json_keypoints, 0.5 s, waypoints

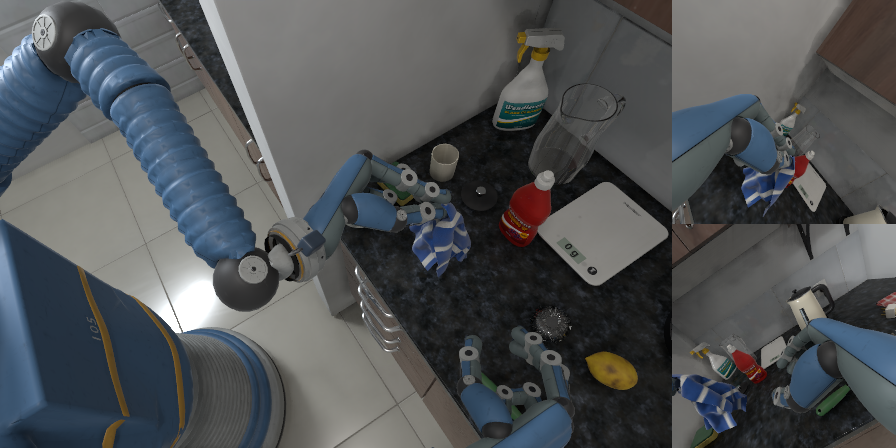R 727 -428 159, 44 76 -47, 87 -50 0, 46, tips 26 39 198, 41 110 200, 11 111 200, -19 65 106. L 749 -209 287, 80 -44 -41, -48 -88 0, 0, tips 24 -63 198, 42 -78 199, 11 -80 197, -18 -69 90. Camera 488 -458 865, 17 46 -87, 85 -52 -10
{"right": {"points": [674.5, -519.2, 216.0, 699.0, -411.2, 159.4, 755.7, -444.0, 159.2], "thumb": [26.2, 39.1, 197.8], "index": [41.4, 110.3, 200.0], "middle": [10.9, 110.8, 199.5], "ring": [-18.6, 64.5, 106.4]}, "left": {"points": [653.9, -156.4, 336.9, 744.5, -218.2, 287.2, 754.2, -200.7, 287.2], "thumb": [23.7, -63.3, 198.4], "index": [41.6, -78.5, 199.4], "middle": [10.9, -79.8, 197.2], "ring": [-18.5, -69.2, 89.8]}}

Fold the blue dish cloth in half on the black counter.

{"right": {"points": [674.4, -519.3, 216.1, 698.9, -411.2, 159.6, 755.8, -444.2, 159.4], "thumb": [26.1, 38.9, 197.8], "ring": [-18.7, 65.2, 106.2]}, "left": {"points": [660.1, -156.4, 383.8, 755.5, -222.7, 352.3, 765.5, -205.4, 352.3], "thumb": [28.7, -86.8, 190.5], "index": [39.6, -71.0, 196.4], "middle": [10.2, -74.8, 194.9], "ring": [-18.5, -69.3, 89.7]}}
